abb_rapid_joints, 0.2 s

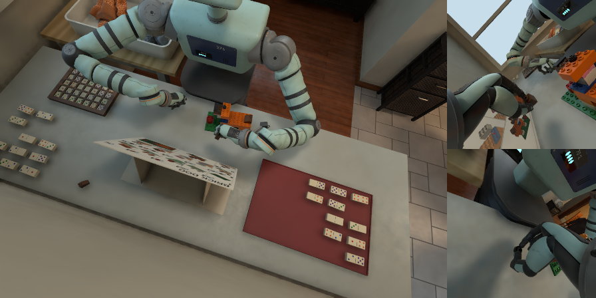R joints 77 63 -72 133 130 -75 -42, 295 -104 766, -5 0 -100, -76 64 4, 5, tips 15 26 91, 15 49 92, 6 37 56. L joints 41 49 -9 120 134 -91 -9, 421 119 869, -10 -42 -90, 1 91 -42, 4, tips 15 -27 104, 15 -50 105, 6 -38 53. Torso joints 122. Base. Camera 777 199 1597, -39 -6 -92, -30 95 6
T_ROB_R: MoveAbsJ [77.2,63.4,-72.3,132.8,129.9,-75.3,-41.6], vmax, fine, tool0;
T_ROB_R: g_MoveTo 4.9;
T_ROB_R: Set_thumb [14.9,25.8,90.8];
T_ROB_R: Set_index [15.1,49.2,92.2];
T_ROB_R: Set_middle [5.5,37.4,55.6];
T_ROB_L: MoveAbsJ [41.0,49.2,-8.6,120.5,134.2,-91.3,-9.2], vmax, fine, tool0;
T_ROB_L: g_MoveTo 4.0;
T_ROB_L: Set_thumb [15.0,-27.4,104.2];
T_ROB_L: Set_index [15.0,-50.0,105.2];
T_ROB_L: Set_middle [5.6,-38.0,52.9];
Set_torso [122.3];
Set_base [0.0,0.0,0.0];

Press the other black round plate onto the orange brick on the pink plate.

T_ROB_R: MoveAbsJ [77.2,63.4,-72.3,132.7,130.1,-75.4,-41.7], vmax, fine, tool0;
T_ROB_R: g_MoveTo 0.0;
T_ROB_R: Set_thumb [15.3,29.4,89.5];
T_ROB_R: Set_index [15.7,46.5,90.7];
T_ROB_R: Set_middle [5.5,36.9,55.9];
T_ROB_L: g_MoveTo 0.0;
T_ROB_L: Set_thumb [16.5,-42.4,99.1];
T_ROB_L: Set_index [16.2,-34.5,99.1];
